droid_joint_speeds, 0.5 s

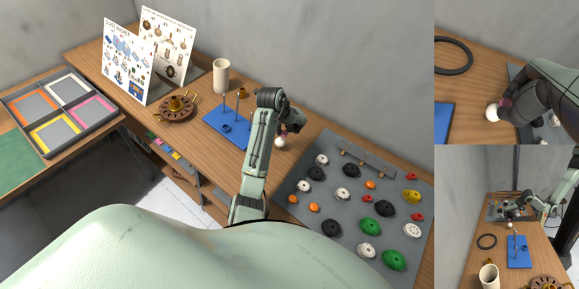R joints -27 26 102 -31 -103 42, 646 189 116, 1 0 -100, 88 -48 1, 10, tips 20 37 148, 21 77 150, 8 54 76, -13 51 68. Torso joints 658. Base. Camera 83 48 767, 42 38 -82, 67 -74 0

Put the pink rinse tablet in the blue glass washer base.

[-0.51, -0.02, -0.06, -0.24, -0.20, 0.46, 1.00, 0.000, 0.000, 0.000, 0.000, 0.000, 0.000, 0.000, 0.000, 0.000, 0.000, 0.000, 0.000, 0.000, 0.000, 0.000, 0.000]
